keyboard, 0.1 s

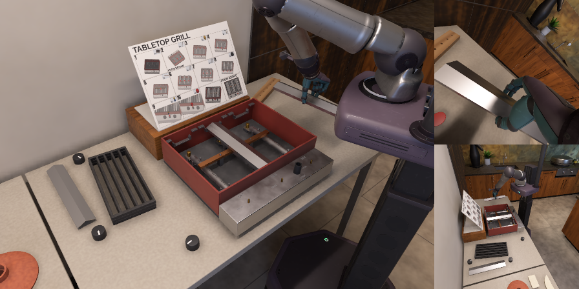R 359 669 1103, 0 100 0, 72 0 70, 53, tips 15 11 124, 23 79 126, 6 79 125, -10 42 56, -22 42 51. Base. Camera 833, 0 64 77, 100 -1 0

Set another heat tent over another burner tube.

> a12 r1 s7 e1 x15
